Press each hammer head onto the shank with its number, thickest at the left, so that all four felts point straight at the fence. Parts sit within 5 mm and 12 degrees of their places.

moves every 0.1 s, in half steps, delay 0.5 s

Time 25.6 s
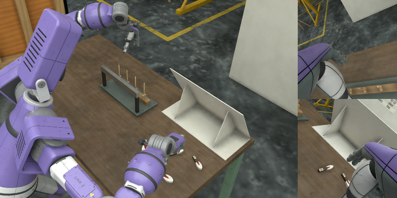C542 R531755452508599509555488583096t515488623i524605624m506606625r490540566e477716363 L484717587490598482456479413096t515512623i524395624m506394625r490459566e405684578

R500500500
hold
Ri500498501
R500504500t500506501i500491501m500494500 L502504504498496500500
R500512500t500511501i500486501m500488500 L503512508498490502500
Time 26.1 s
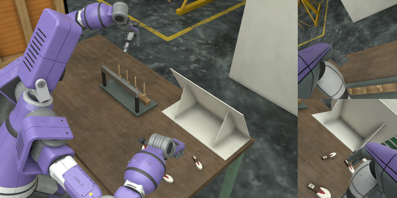C542 R529757446500600500561500579096t515488623i524605624m506606625r490540566e477715363 L484717587490598482456479413096t515512623i524395624m506394625r490459566e405684578

R500520500t500511501i500488500m500488500 L505522514496484504500
R500526500t500513500i500490499m500488500 L506530520494478505500
R500530500t500513500i500489500m500488500 L508536521495472507500
R500534500t500513500i500495500m500488500 L506538524495470507500
R502532500t500506500i500494500m500495500 L508536521495472507500
R500532500t500504500m500495500 L506538524495472507500
R500530500t500505500i500495500r500500499 L508536521495474507500
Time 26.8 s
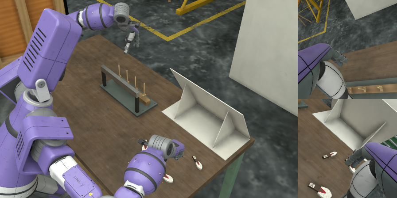C542 R529759446500600500561500579082t515498624i524592626m506596625r490540566e477715362 L485719588490597480462477410096t515512623i524395624m506394625r490459566e406685577

R500532500t500501500i500499500r499500500 L506536522495472507500
R500532500t500505500i500497500m500497500r500500499 L506536520495472507500
R500532500t500499500i500501500m501500500r500500501 L506538522495472507500
R500530500 L506534520495474507500
R500526500 L506530518494478505500
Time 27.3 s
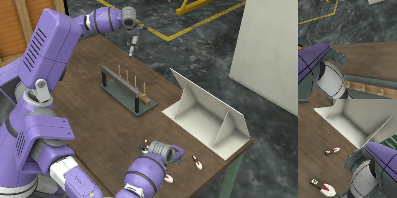C542 R529767446500600500561500579056t515512624i524581625m506583625r490540566e477717363 L487728594491595472486471405096t515512623i524395624m506394625r490459566e413688575

R500520500 L505522514496484504500
R500514500 L503516510498488502500
R500508500 L503508506
L500504502500498500500
L500500500
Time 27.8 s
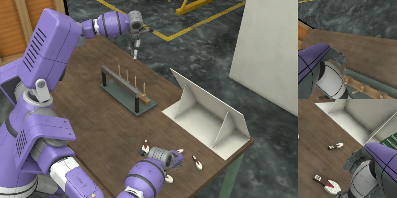C542 R529775446500600500561500579050t515514624i524580625m506580625r490540566e477719363 L488738599493593464511465407096t515512623i524395624m506394625r490459566e422692572

hold
Rt500501500m500499500
R500506500
R500514500t500508499i500496500m499496499r500500499
R500526500t500503500i500497500m500497500
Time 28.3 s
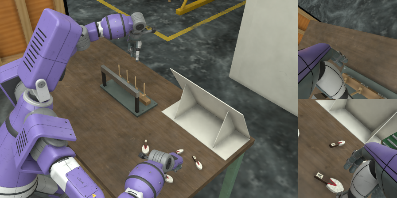C542 R529778446500600500561500579052t515514624i524580625m507580625r490540566e477720363 L489741601494592462520463409096t515512623i524395624m506394625r490459566e426694570

R500536500502500498500t500505500m500497500
R500538500t501512498i499494499m500493499r500501498
R498534500t500503500i500498500m500499500r500500501
R498526500t500496500i500500501m500501500r500500501
R498520500500502498500i500502501
R500510500i500501500
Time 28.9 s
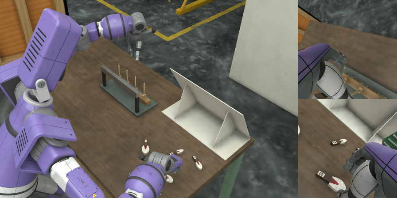C542 R529782446500600500561500579044t515518624i524577625m506577625r490540566e477721363 L489741601494592462520464409096t515512623i524395624m506394625r490459566e426694570

R500504502
hold
hold
Rt500500501
Rt500506500i500494500m500494500
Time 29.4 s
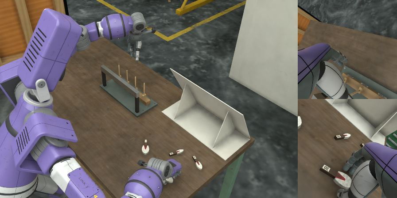C542 R529789446501600501562498579043t515518624i523576626m506576625r490540566e477724364 L489741601494592462520464409096t515512623i524395624m506394625r490459566e426694570

Rt500512500i500488500m500489500
Rt500503500i500497500m500498500
Rt501510498i500497499m500497499r500500499
Rt502521495i499492498m499492497r500500497
Rt503531490i498485496m499485495
Ri498486496r500500497
Rt502526490i498485495m500487495r500500497
